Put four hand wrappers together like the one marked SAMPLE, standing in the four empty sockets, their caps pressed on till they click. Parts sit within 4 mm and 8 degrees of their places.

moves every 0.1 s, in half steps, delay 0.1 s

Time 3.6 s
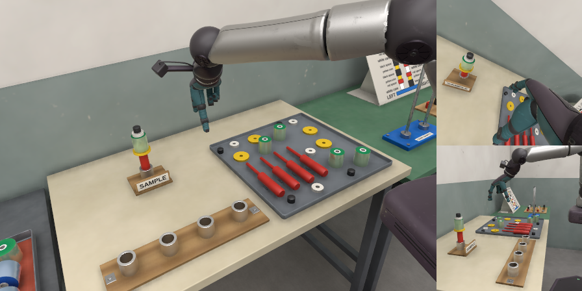C532 R483592438500600500479500598096t515488623i523606624m506606625r490540566l479539560e565526364

R502490499t500505501i500493501m500494500
R504482499t500512501i500485501m500488500
R516476502499492502500t500512501i501486501m500488500
R531478508501484504500t500513500i501489500m500488500
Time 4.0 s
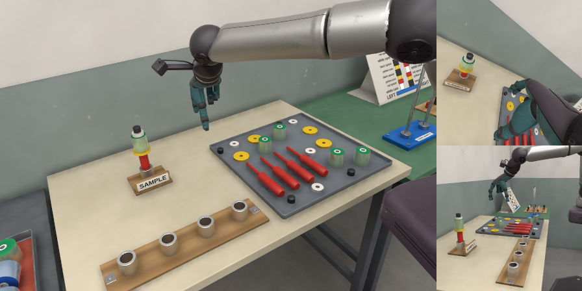C532 R483591438500600500479500598085t515496624i523594626m506598625r490540566l479539560e566526364

R550490515500472506500t500512500i500489500m500488500
R565504520502462509500t500513500i500489500m500488500
R575520522502456509500t500513500i500489500m500488500
R581530524501452511500t500511500i500490500m500488500
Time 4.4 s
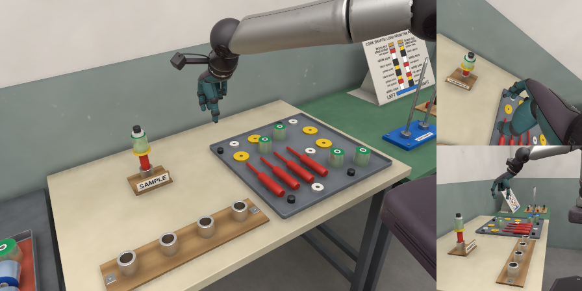C532 R490590441497600500465499594056t515511624i524581626m506583625r490540566l479539560e573519365

R581536522499450510500t500508500i500495500m500495500
R584538520499448510500t500502500i500496500m501495500
R584538520497448512500t500502500
R583538522497448512500t500504499i500495499m500496499l500500499
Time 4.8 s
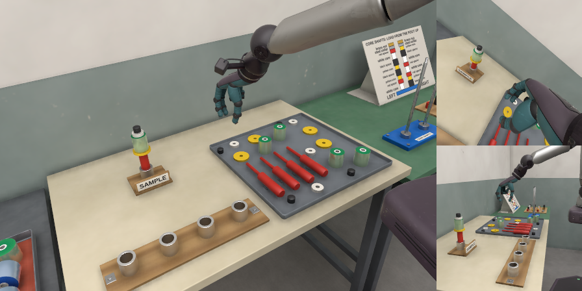C532 R502596444492600498441497581039t515520624i524573626m506574625r490540566l479539560e587510373

R581536524497448512500t500502500i500499500m500499500e581478590
R578536525497450512500i500501500e572488586
R576538525497450510500e563496583
R576538525497448510500e558502584
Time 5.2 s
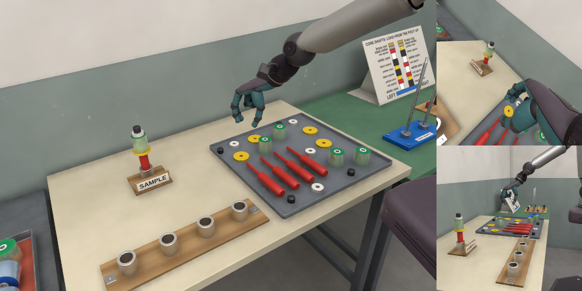C532 R514602448488599493422495562035t515522624i524571625m507572625r490540566l479539559e600506387

R578538525497448512500e552508582
R580538526495448511500
R580536528494448513500
R578536527493446511500
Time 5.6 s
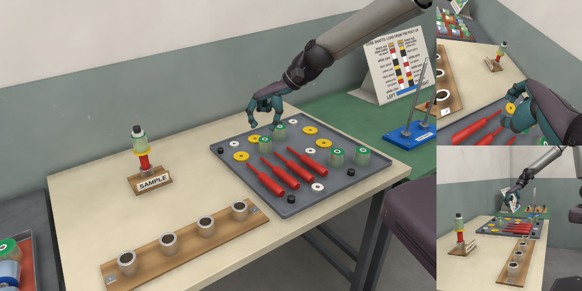C532 R525609451486598487408492539036t515522624i524572625m507572625r490540566l479539559e608507399

R578538527491446510500
R578540527492446508500
R578542525490448508500
R578542525490448506500
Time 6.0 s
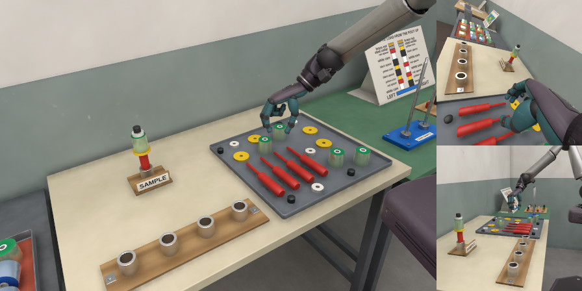C532 R537615455487597479401489512036t515522624i524572625m507572625r490540566l479539559e611511412

R576544525490448506500
R576546525491448504500
R575550522489448503500
R573552522489448501500
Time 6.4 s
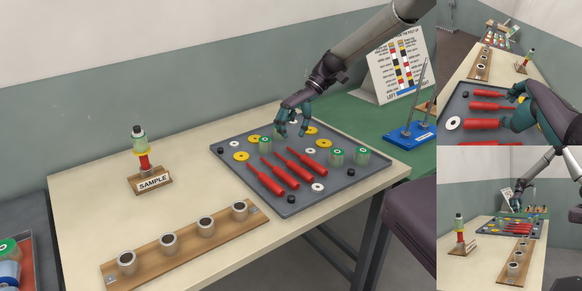C532 R548622459491595471402486485036t515522624i524572625m507572625r490540566l479539559e613518424

R565554520489452501500
R555554517489456501500
R542552511492464500500
R531550506494472500500
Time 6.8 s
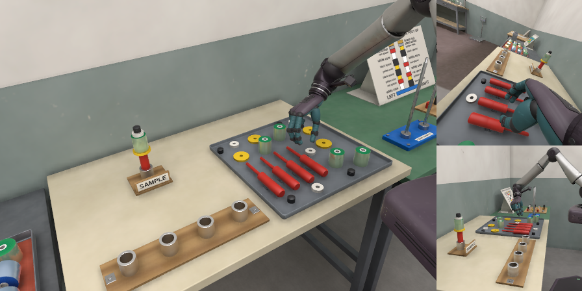C532 R558630462498593464409483461036t515522624i524572625m507572625r490540566l479539559e613528436

R520544503498482499500
R510538501e486530521
R504528499500496500500
R502518499
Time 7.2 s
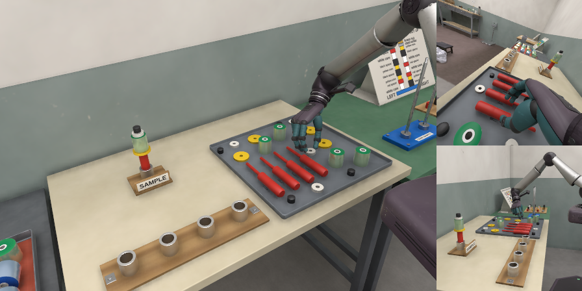C532 R561637463502593462414483453036t515522624i524572625m507572625r490540566l479539559e612535442

hold
R502504499
hold
hold
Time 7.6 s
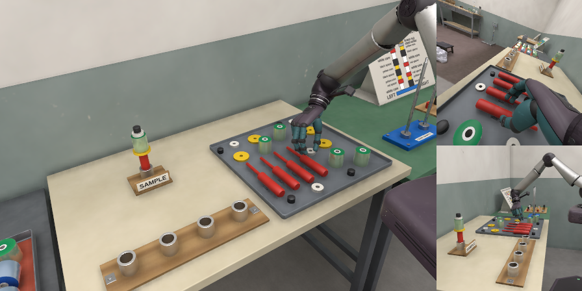C532 R561639463502593462414483452036t515522624i524572625m507572625r490540566l479539559e611536442

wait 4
R503498497
hold
hold
R502498499
hold
hold
R501506498
R499516498
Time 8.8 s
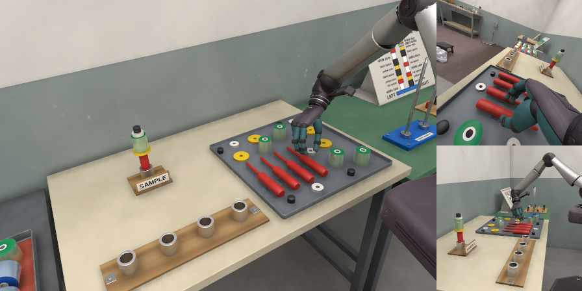C532 R562639463502593462414483453036t515522624i524572625m507572625r490540566l479539559e611536442

R497532495
R497542495500498500500
R499542498
R499534498
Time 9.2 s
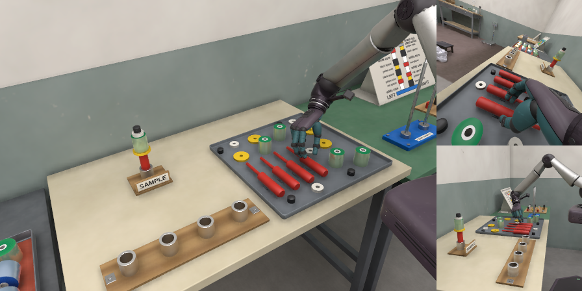C532 R561643462502593462414483452036t515522624i524572625m507572625r490540566l479539559e611538444

R501524498
R501516498
hold
hold
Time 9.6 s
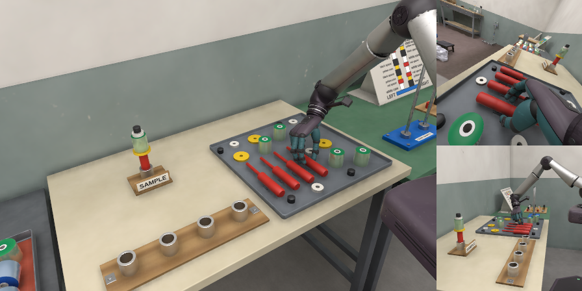C532 R561648462503592462414483452036t515522624i524572625m507572625r490540566l479539559e610542446

hold
hold
R502502499t500505500i500495500m500495500
R501502498
Rt500505500i500495500m500495500
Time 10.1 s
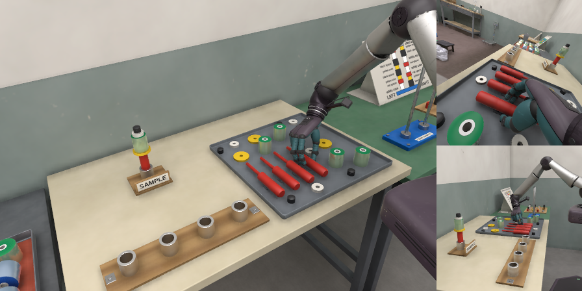C532 R561649462503593462414483452031t515524624i524570626m507570625r490540566l479539559e610542446

R501500498500498500500t500504500i500494500m500495500
Rt500499500m500495500
Rt500504499i500498499m500498499
R502500499500498500500t501514496i499495498m499495497r500501498l500501499
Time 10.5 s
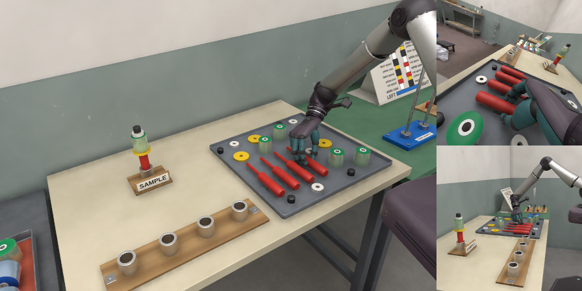C532 R560649462503592462414483451025t515525625i524565626m507565626r490540566l479539559e610542446

Rt502524493i498492497m499492496r500500497l501500497
R502492499t502525492i498489497m499490496r500500497l501500497
R501480498m500489496r500500497l501501497
R498462493503500503500i499488496r500500497l501501498
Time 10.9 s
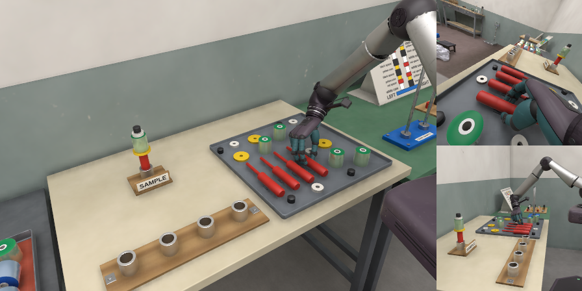C532 R561649462503592462415483451022t515528624i523566625m506565625r490540563l479539556e610542446

R491444487507498504500r500500497l500500498
R470430473514498508500r500500497l500500498
R445422456520498510500e492424438
R422424437526498511500i498489497r500501497l500501498
